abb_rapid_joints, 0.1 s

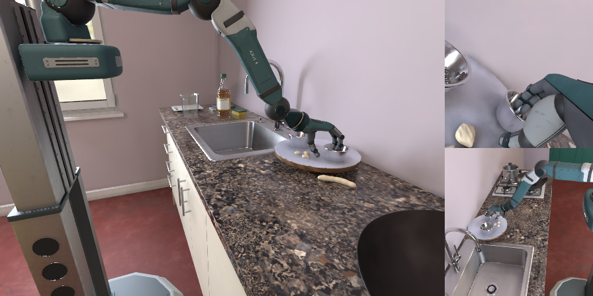R joints 16 83 67 -29 0, 769 -187 74, 36 -10 -93, 89 -26 38, 47, tips 15 16 125, 21 78 125, 4 78 126. Torso joints 936. Camera 194 -773 371, 31 88 -36, 94 -33 -1
MoveAbsJ [16.0,83.0,67.3,-29.5,0.0], vmax, fine, tool0;
g_MoveTo 47.1;
Set_thumb [15.2,15.8,124.8];
Set_index [21.0,77.8,125.4];
Set_middle [3.7,78.0,125.5];
Set_torso [936.1];

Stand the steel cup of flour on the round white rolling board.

MoveAbsJ [16.0,77.7,74.0,-30.9,0.0], vmax, fine, tool0;
g_MoveTo 47.5;
Set_thumb [15.4,15.9,124.8];
Set_index [20.9,77.2,125.4];
Set_middle [3.8,78.1,125.5];
